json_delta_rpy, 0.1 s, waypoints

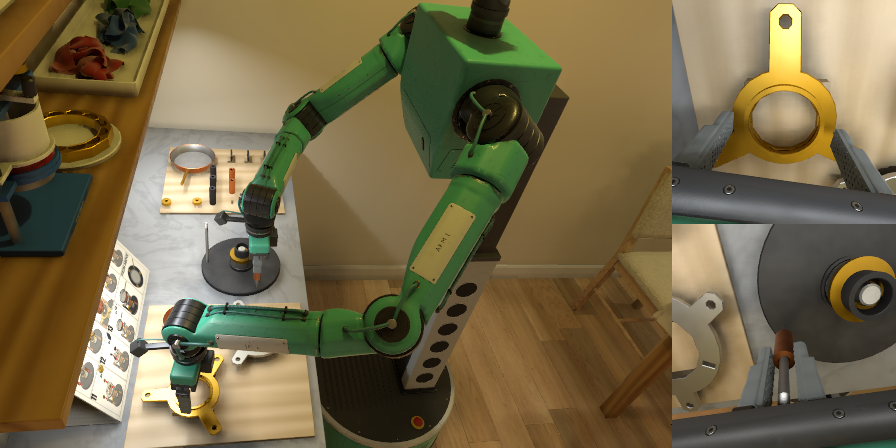R 498 87 97, 0 0 -100, 0 -100 0, 19. L 640 397 60, 0 0 -100, -18 -98 0, 92. Base. Camera 562 965 1015, -21 -73 -65, -98 15 14

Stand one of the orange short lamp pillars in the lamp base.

{"right": {"position": {"x": -0.7, "y": 0.1, "z": -10.2}, "rotation": {"roll": -0.1, "pitch": 0.1, "yaw": -0.2}, "grip": 0.13}, "left": {"position": {"x": 0.4, "y": -0.5, "z": 0.0}}, "base": {"forward": 0.4, "left": 0.7, "turn_left": 0.0}}
